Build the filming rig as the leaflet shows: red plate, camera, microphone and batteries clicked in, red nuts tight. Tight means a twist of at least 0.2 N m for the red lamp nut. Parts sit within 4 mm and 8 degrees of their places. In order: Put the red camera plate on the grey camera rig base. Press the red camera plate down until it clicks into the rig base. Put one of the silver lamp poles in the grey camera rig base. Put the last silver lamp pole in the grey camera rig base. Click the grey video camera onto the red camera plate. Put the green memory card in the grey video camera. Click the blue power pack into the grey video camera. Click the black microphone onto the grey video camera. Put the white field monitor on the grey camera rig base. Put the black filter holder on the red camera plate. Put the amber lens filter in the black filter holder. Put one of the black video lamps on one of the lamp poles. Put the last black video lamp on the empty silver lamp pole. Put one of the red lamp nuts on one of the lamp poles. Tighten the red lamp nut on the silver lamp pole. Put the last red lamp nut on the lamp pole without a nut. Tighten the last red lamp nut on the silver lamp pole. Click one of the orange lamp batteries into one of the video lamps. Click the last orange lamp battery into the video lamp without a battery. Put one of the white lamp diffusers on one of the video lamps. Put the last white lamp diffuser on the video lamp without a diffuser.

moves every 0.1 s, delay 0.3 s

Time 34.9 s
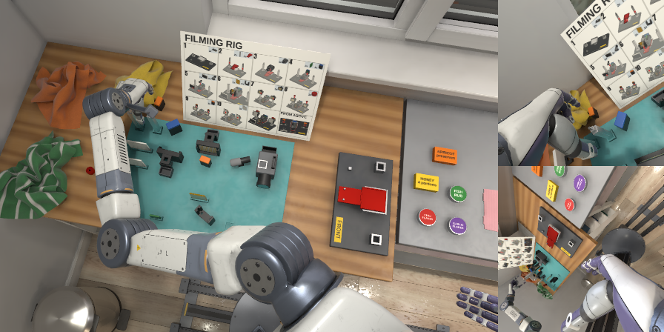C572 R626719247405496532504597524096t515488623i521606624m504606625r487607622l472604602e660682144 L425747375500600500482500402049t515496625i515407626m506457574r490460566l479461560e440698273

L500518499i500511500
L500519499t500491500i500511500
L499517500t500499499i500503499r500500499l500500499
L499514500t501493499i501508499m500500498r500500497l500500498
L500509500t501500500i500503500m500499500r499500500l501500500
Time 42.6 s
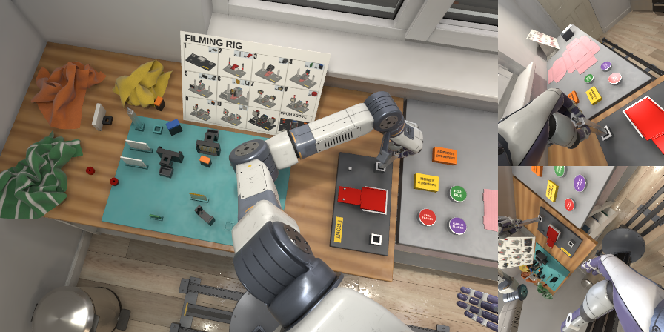C572 R626719247405496532504597524096t515488623i521606624m504606625r487607622l472604602e660682144 L602749342500600500401500515004t515467624i516441625m506455562r490457556l478458550e503713321

L499505501
L500505500
L500505499
L500506500
L500506500
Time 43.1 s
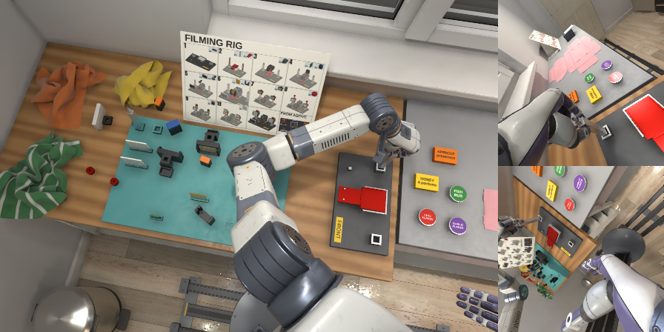C572 R626719247405496532504597524096t515488623i521606624m504606625r487607622l472604602e660682144 L601751342502600500401502515004t515467624i516441625m506455562r490457556l478458550e502714320

L500506500
L500505499
L500505500
L500506499
L500506500
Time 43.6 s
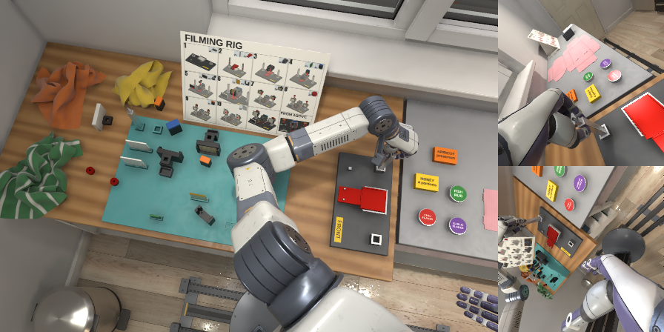C572 R626719247405496532504597524096t515488623i521606624m504606625r487607622l472604602e660682144 L601754342502600500401502515004t515467624i516441625m506455562r490457556l478458550e502715319

L500506499
L500505500
L499505500
L499505500
hold
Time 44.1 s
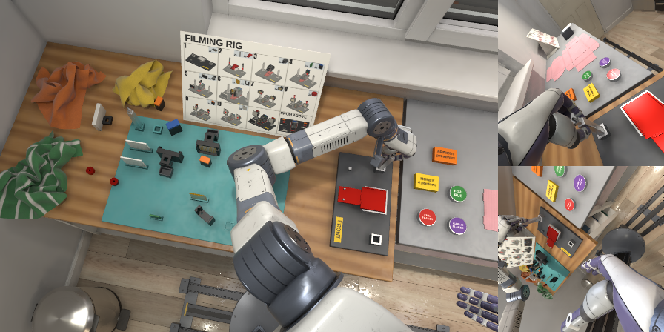C572 R626719247405496532504597524096t515488623i521606624m504606625r487607622l472604602e660682144 L602756342502600500401502515004t515467624i516441625m506455562r490457556l478458550e502715318

L500503500499500500500
L500500500500500500500
hold
hold
hold
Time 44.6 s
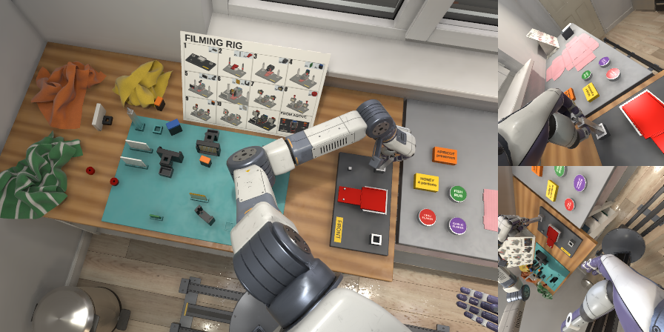C572 R625719247405496532504597524096t515488623i521606624m504606625r487607622l472604602e660682144 L601757342502600500401502514004t515467624i516441625m506455562r490457556l478458550e502716318

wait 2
L500500500499500500500t501490497i501509498
L500499501t500498499i500502499
L500498501t500502500i500499500
L500496500t500504500i500497499
L500489500t500506500i499493500m500500501r500501501l500500501
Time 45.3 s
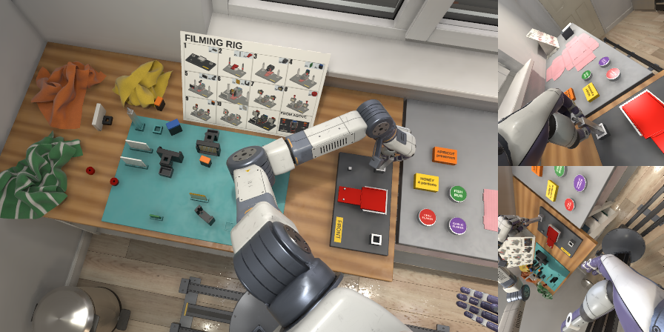C572 R626719247405496532504597524096t515488623i521606624m504606625r487607622l472604602e660682144 L601757342502600500401502515004t515467624i516441625m506455562r490457556l478458550e502716318

L500481500t500508500i499491500m500501505r500502504l501502504
L501473500t500505500m500501504l501503504
L499468500i500497500m500501507r500501506l501501503
L486466503500497500500l501502503
L469468506500494500500m500499504r500500504l501502503
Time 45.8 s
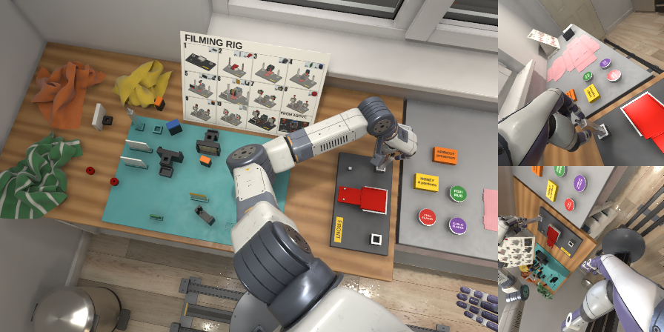C572 R626719247405496532504597524096t515488623i521606624m504606625r487607622l472604602e660682144 L601752342502600499401502514016t515475624i515432625m506456565r490458558l478459553e502714320

L451479509500490500500m500500502l501501503
L443489511500487500500m500500502r500500502
L439497511500485501500m500500502r500500502
L439498511500485501500m500500502l500500501e439479485
L440500511500485501500m500500502r500501501e442477482
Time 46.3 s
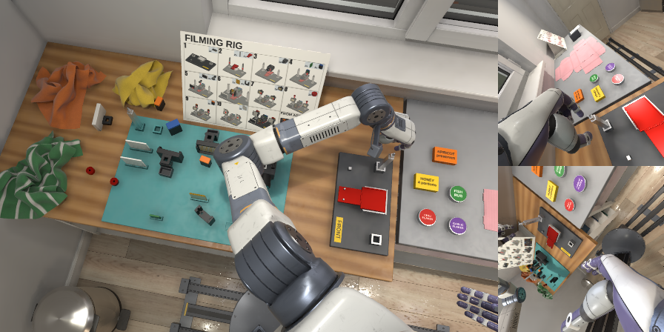C572 R626719247405496532504597524096t515488623i521606624m504606625r487607622l472604602e660682144 L592739344502600500400502507018t515476624i515430625m506456571r490459564l479462557e492709322

L440501512500485500500l500499501e445475478
L440502512500486500500e450477474
L439502512500486501500e457483468
L438502512499485501500e464492462
L438502513500485501500
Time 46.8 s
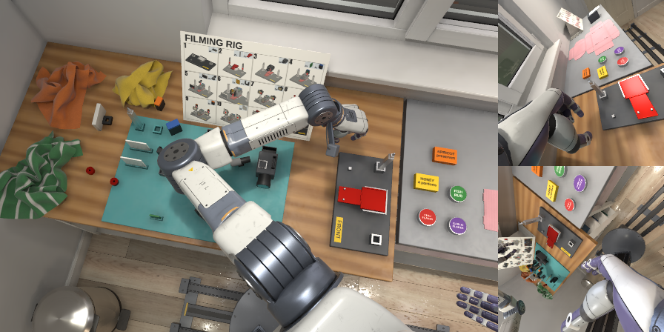C572 R626719247405496532504597524096t515488623i521606624m504606625r487607622l472604602e660682144 L562738349502600501402502482018t515476624i515430625m506457574r490460566l479462559e463699314

L439502512500485501500
L439501512500485501500
L439501511500485501500
L439501511500485501500
L439501511500485501500
